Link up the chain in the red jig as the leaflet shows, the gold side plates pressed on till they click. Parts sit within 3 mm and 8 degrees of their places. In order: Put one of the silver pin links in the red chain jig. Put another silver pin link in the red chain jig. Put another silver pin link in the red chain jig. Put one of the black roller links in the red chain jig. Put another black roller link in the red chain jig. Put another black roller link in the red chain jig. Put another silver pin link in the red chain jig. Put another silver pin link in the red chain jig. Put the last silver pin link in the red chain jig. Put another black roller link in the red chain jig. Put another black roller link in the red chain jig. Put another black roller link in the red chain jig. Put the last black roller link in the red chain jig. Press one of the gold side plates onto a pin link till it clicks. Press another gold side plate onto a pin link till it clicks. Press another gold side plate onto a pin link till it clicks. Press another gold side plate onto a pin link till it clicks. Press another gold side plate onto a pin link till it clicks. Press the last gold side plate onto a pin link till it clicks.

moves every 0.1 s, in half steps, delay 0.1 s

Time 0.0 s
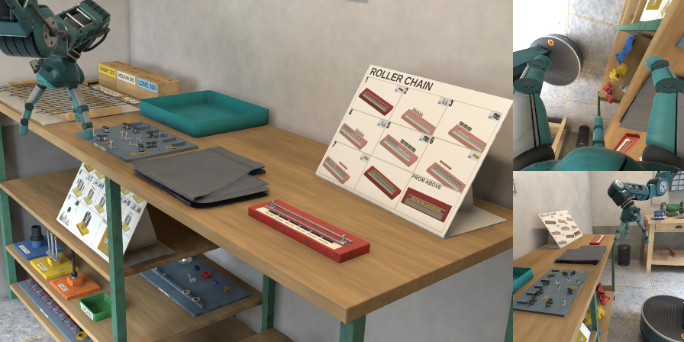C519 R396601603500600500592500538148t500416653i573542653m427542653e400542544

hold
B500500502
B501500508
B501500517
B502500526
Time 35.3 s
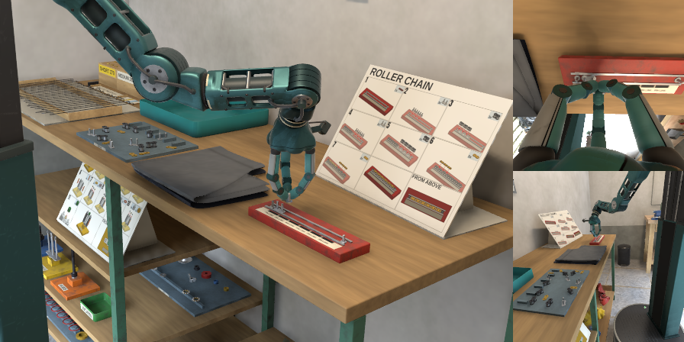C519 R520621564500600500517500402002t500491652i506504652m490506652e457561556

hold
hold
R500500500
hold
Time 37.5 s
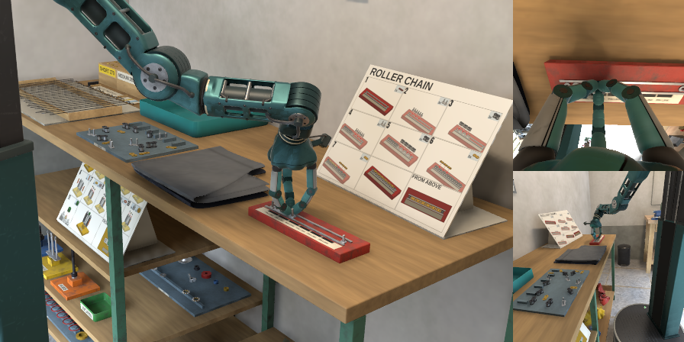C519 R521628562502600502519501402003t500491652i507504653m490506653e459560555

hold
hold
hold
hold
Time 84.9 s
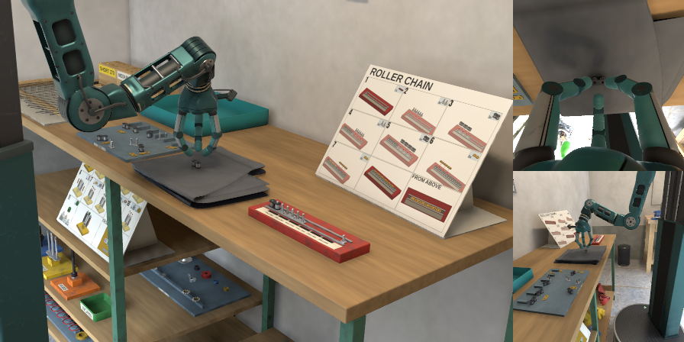C519 R467619625500600500506500400025t500479652i518510653m482510653e415583575

R499528499499496499500
R499530499
R500524500
R500516500
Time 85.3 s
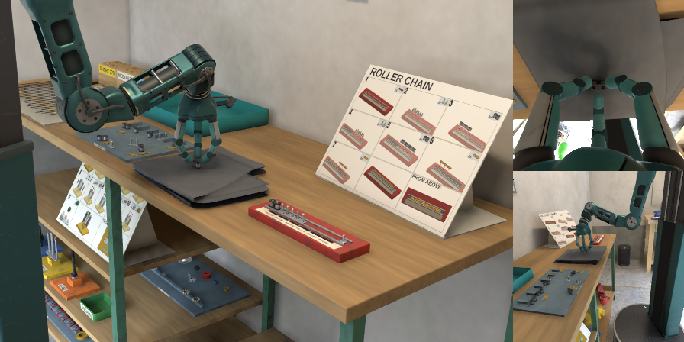C519 R467624625500600499508499400025t500479652i518510653m482510653e414583575

hold
R500502500
Rt500503500i497498500m503498500
Rt500505500i495497500m505497500
hold
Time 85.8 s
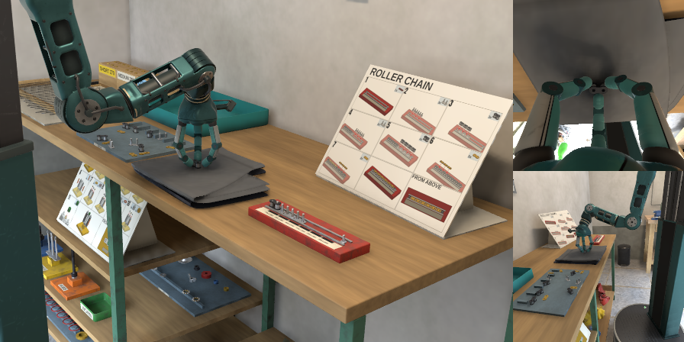C519 R467625625500600499508499400025t500479652i518510653m482510653e414583574

Rt500505500i495497500m505497500
Rt500503500i499499500m501499500
Rt500502499i496498498m505497498
Rm505497497
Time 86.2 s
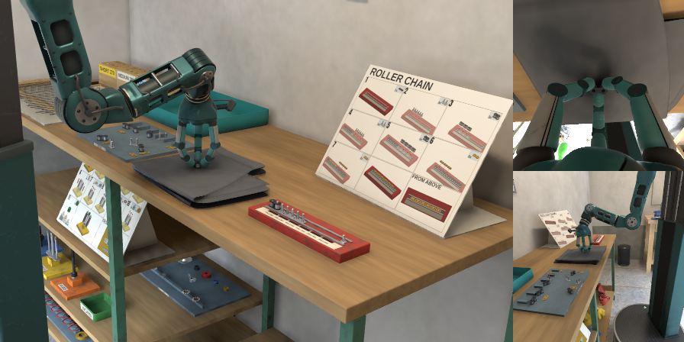C519 R467625625500600500508500400016t500484653i514508653m485508654e414583574

hold
hold
R500490500t500503499i496498498m505497497
R500480500t500504498i495497497m506496496
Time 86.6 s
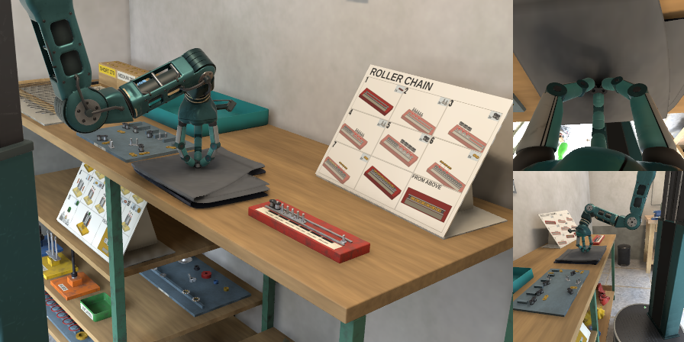C519 R467625625500600499508499400016t500484652i513508653m486508653e414583574

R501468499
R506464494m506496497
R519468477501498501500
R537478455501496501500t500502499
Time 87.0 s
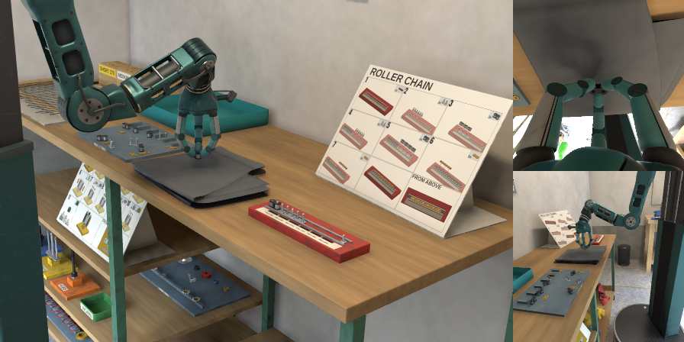C519 R468619624500600500508500400014t500485652i513507652m486508652e415583575

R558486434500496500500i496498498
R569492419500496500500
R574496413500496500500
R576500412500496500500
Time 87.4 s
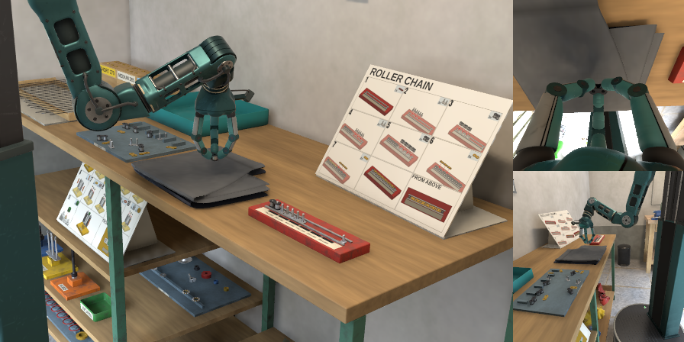C519 R480616610500600501511501401015t500485652i513507652m486508652e422582573

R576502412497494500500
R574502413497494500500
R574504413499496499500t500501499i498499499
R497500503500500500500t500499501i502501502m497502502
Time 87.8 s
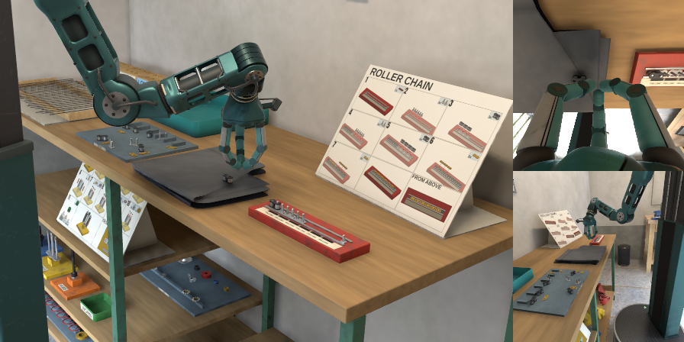C519 R496617592500600501515501401006t500487651i509505650m492505650e434578569

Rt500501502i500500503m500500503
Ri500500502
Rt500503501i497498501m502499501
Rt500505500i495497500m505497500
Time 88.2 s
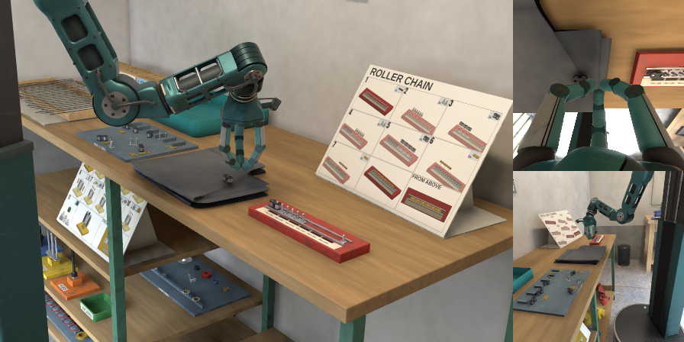C519 R493616594500600500515500401007t500488653i510506653m491505653e434578569

Rt500501500i501500500m501500500
R486504514500502500500t500493500i507504500m493504500
R463508536500504500500t500489499i510506499m490506499
R457512542499506499500t500491500i509505500
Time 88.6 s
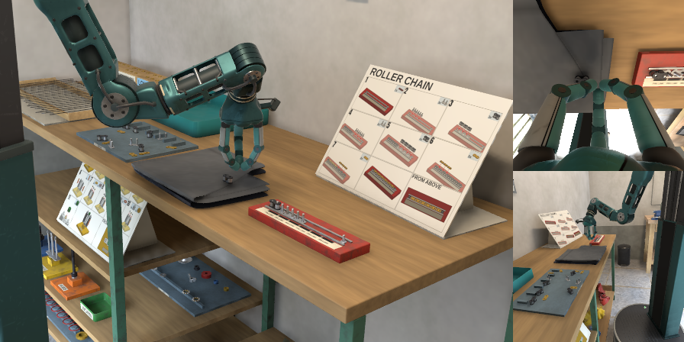C519 R492617596500600500514501401009t500486653i511506653m490506653e433578570

R468514530t500495500
R486510514500502500500
R497504503
hold
